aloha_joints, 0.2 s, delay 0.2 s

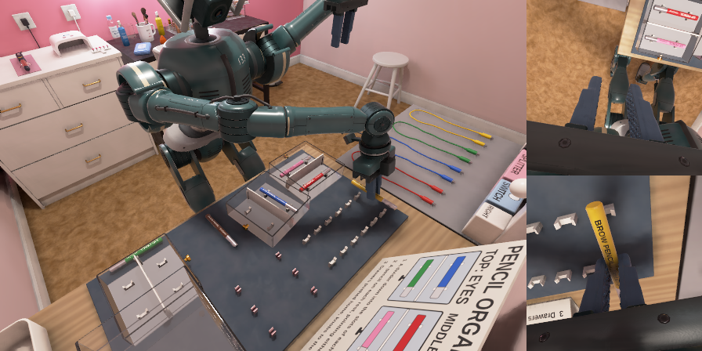R joints 96 -18 -100 37 -90 79 -125, 581 119 63, 26 0 -97, -1 100 0, 11. L joints 147 50 -101 102 -46 114 -122, 323 235 355, 0 0 -100, 0 -100 0, 28. Torso joints 255. Base. Camera 761 -393 599, -56 45 -70, 65 76 -3
[2.564, 0.879, -1.755, 1.779, -0.799, 1.993, -2.127, 0.26, 1.669, -0.316, -1.745, 0.649, -1.563, 1.372, -2.174, 0.10, 0.255, 0.000, 0.000, 0.000]

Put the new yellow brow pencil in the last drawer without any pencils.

[2.564, 0.879, -1.755, 1.779, -0.799, 1.993, -2.127, 0.26, 1.775, -0.012, -1.722, 1.132, -1.554, 1.409, -2.003, 0.00, 0.255, 0.000, 0.000, 0.000]
